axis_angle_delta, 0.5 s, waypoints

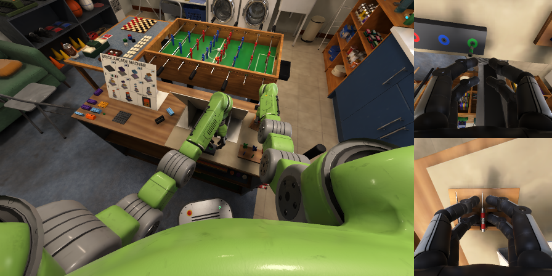R 583 -457 793, -7 -15 -99, -75 66 -5, 9, tips 18 -12 146, 18 13 147, -18 14 146, -18 -13 146. L 422 -111 885, -25 9 -96, -39 -92 1, 16, tips 18 16 147, 18 -16 146, -18 -14 146, -18 14 146. Base. Camera 100 -13 1547, 49 -8 -87, -16 -99 0

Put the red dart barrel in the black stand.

right position: 0.0 0.0 0.0; gripper: 0.0; thumb: 0.0 0.8 0.0; index: 0.0 -0.9 -0.1; middle: 0.0 -0.4 0.1; ring: 0.0 0.6 0.0
left position: -1.4 -3.6 1.7; rotation: -0.25 -0.25 -0.93 49.0; gripper: 1.8; thumb: 0.0 0.1 0.0; index: 0.0 -0.1 0.0; middle: 0.0 -0.3 0.1; ring: 0.0 0.2 0.1
base: 0.0 0.0 0.0
